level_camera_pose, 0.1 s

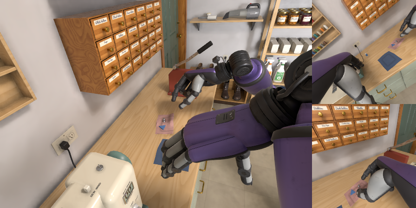R 80 508 768, -61 74 -27, -40 1 92, 25, tips 27 46 218, 32 118 220, 7 77 130, -17 70 116, -37 68 104. L 111 434 308, 0 100 0, 93 0 -37, 168, tips 26 19 216, 37 -182 218, 7 -183 219, -22 -184 213, -49 -181 180. Camera 1538, -5 56 83, 100 8 0
R520627442439574473460501592025t500500500i500500500m500500500r500500500l500500500 L528608327500600500593500463168t500500500i500500500m500500500r500500500l500500500

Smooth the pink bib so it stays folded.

done
